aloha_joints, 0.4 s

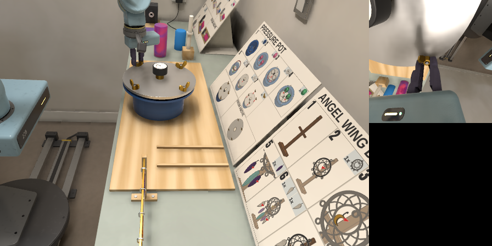R joints 9 28 32 110 -35 55 -99, 507 124 137, 0 0 -100, -88 -47 0, 14. Torso joints 448. Base. Camera 565 -737 549, 11 79 -60, 99 -8 8
[0.154, 0.496, 0.566, 1.915, -0.609, 0.967, -1.720, 0.19, 0.448, 0.000, 0.000, 0.000]

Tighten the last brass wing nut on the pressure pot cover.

[0.095, 0.483, 0.492, 1.916, -0.557, 0.951, -1.444, 0.00, 0.448, 0.000, 0.000, 0.000]
